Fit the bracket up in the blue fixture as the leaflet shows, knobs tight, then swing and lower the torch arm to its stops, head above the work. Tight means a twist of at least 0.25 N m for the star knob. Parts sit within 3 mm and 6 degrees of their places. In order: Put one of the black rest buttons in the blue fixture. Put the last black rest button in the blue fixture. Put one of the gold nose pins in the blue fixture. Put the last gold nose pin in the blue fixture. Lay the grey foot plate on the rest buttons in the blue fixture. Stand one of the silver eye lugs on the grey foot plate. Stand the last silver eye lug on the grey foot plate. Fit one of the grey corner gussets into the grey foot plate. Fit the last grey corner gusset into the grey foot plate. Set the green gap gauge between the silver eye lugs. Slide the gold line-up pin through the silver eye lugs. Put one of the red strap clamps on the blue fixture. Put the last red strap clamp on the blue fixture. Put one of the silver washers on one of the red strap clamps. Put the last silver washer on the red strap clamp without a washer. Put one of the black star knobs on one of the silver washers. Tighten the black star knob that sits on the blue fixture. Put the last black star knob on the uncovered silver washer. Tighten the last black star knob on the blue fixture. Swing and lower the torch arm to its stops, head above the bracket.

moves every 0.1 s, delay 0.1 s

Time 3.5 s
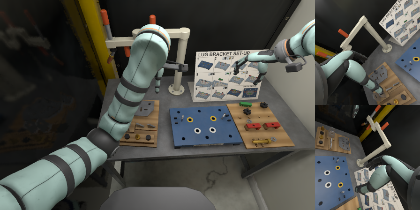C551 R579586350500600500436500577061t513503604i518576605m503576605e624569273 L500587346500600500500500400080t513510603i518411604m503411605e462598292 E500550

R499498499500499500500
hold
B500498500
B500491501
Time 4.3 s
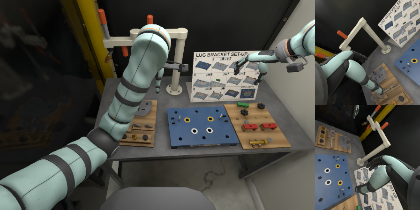C551 R580585350501600500435501576061t513503604i518576605m503576605e627569273 L501587346501600500500500400080t513510603i518411604m503411605e465598293 E500550

B501445506
B501441506
B501439507
B501440507
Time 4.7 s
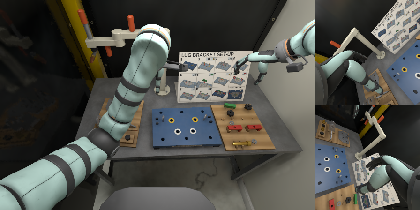C551 R579586350500600500435500576061t513503604i518576605m503576605e624569273 L500587346500600500500500400080t513510603i518411604m503411605e462598292 E500550

B501443506
B501448505
B501455505
B501464504
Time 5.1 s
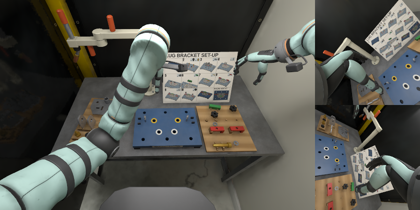C551 R579586350500600500435500576061t513503604i518576605m503576605e623569273 L500587346500600500500500400080t513510603i518411604m503411605e460598292 E500550

B500473503
B500484501
hold
hold
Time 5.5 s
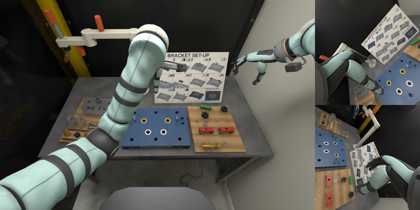C551 R578586350500600500435500576061t513503604i518576605m503576605e622569273 L499587346499600500500500400080t513510603i518411604m503411605e459598292 E500550

hold
hold
hold
hold
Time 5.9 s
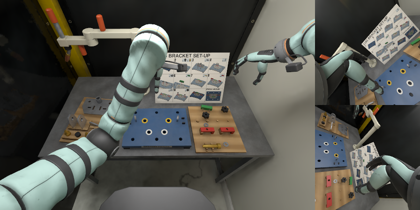C551 R579585350501600500435500576061t513503604i518576605m503576605e625569273 L500587346500600500500500400080t513510603i518411604m503411605e463598292 E500550

hold
hold
hold
hold
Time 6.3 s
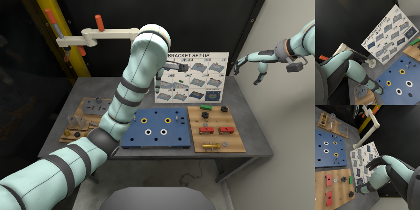C551 R579586350500600500435500576061t513503604i518576605m503576605e624569273 L500587346500600500500500400080t513510603i518411604m503411605e461598292 E500550

L498499499
L494503500498502500500
L482511503495507501500
L467520506493512502500
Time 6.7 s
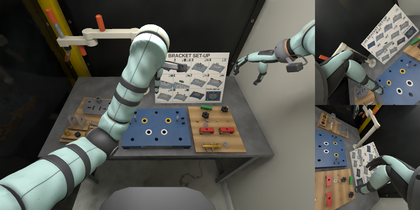C551 R579586350500600500435500576061t513503604i518576605m503576605e624569273 L499588347500600498499498400080t513510603i518411604m503411605e461598292 E500550

L452527506491517501500e450509501
L438528503490521500500e438509497
L429525498491524498500e430506491
L424519492493526496500e424501484
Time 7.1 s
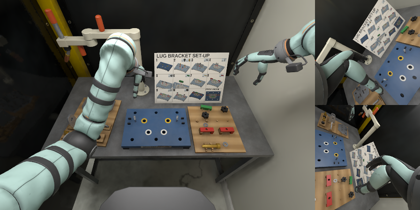C551 R579586350500600500435500576061t513503604i518576605m503576605e624569273 L479599349496599486475485404080t513510603i518411604m503411605e439602292 E500550

L424509486497527495500e423494477
L427499481501527494500e425487472
L434489478505526494500e431481469
L445482478507523495500e441476468
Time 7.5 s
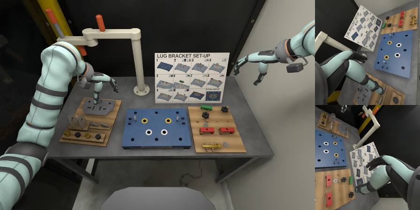C551 R579586350500600500435500576061t513503604i518576605m503576605e625569272 L448604343496599484438485423080t513510603i518411604m503411605e407601282 E500550

L457478480508519496500e453473471
L468479484507515497500e465476476
L479483488506511498500e477481484
L490489493503506498500e487489491
